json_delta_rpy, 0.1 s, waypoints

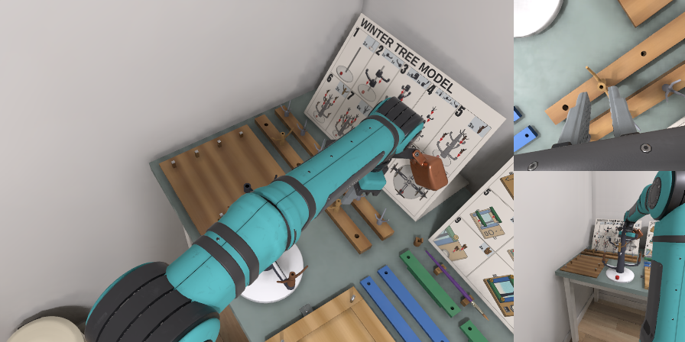R 551 -422 85, -3 24 -97, 99 13 0, 23. Base. Camera 16 -215 925, 58 -1 -81, -2 -100 0

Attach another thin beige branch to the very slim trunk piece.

{"arm": {"position": {"x": 0.8, "y": -0.1, "z": -3.2}, "rotation": {"roll": -0.4, "pitch": -0.3, "yaw": 0.2}}}
